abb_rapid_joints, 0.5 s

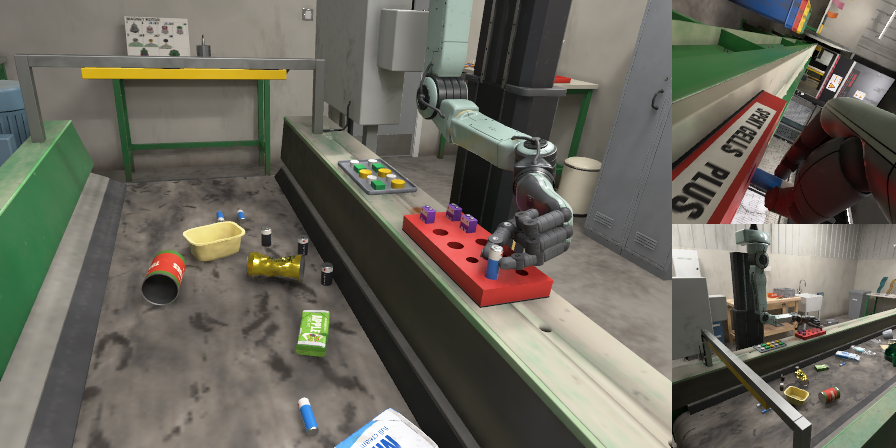R joints -92 -4 91 -75 -40 0, 243 525 263, 93 25 -27, -26 97 1, 4, tips 20 40 149, 21 71 150, 8 54 75, -14 52 67. Torso joints 791. Base. Camera 681 1051 590, -30 -86 -41, -95 30 5
MoveAbsJ [-92.3,-3.6,90.6,-74.9,-40.0,0.3], vmax, fine, tool0;
g_MoveTo 3.9;
Set_thumb [20.2,39.5,149.1];
Set_index [21.3,70.7,150.4];
Set_middle [8.4,54.3,75.2];
Set_ring [-13.6,51.8,67.1];
Set_torso [791.3];
Set_base [0.0,0.0,0.0];

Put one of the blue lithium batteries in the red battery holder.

MoveAbsJ [-92.4,-3.4,89.4,-76.7,-39.9,2.0], vmax, fine, tool0;
g_MoveTo 0.0;
Set_thumb [20.6,48.1,147.1];
Set_index [22.4,62.3,147.9];
Set_middle [8.3,54.3,75.1];
Set_ring [-13.6,51.5,66.9];
